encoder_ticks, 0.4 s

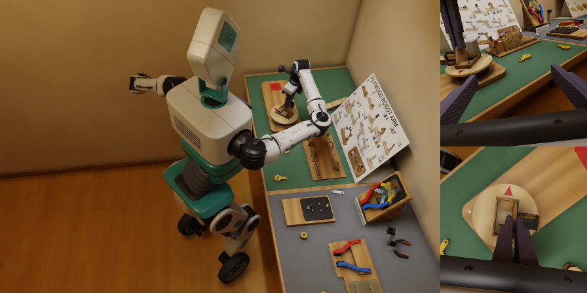R joints 84 11 -78 72 -93 90 -39, 519 12 108, -2 18 -98, 99 17 1, 5. L joints -29 64 -9 125 -38 34 -103, 324 121 80, 33 -93 -18, -94 -33 0, 128. Torso joints 309. Base. Camera -522 -830 1407, 37 51 -77, 77 -64 -5
3004,2175,1156,2870,993,3066,1600,5,1719,2774,1948,3471,1613,2432,879,128,309,0,0,2048

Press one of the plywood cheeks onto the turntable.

3006,2175,1157,2870,995,3069,1600,16,1721,2773,1946,3469,1612,2433,879,128,309,0,0,2048
